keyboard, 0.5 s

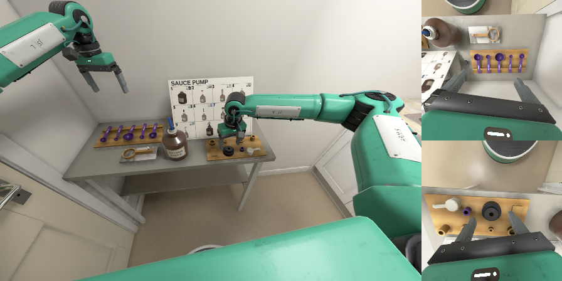R 87 480 438, -1 100 0, -94 -1 -34, 75. L -390 255 523, 0 100 0, -100 0 8, 110. Camera 548, 0 72 69, 100 0 0

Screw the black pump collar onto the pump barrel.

R> a1 f5
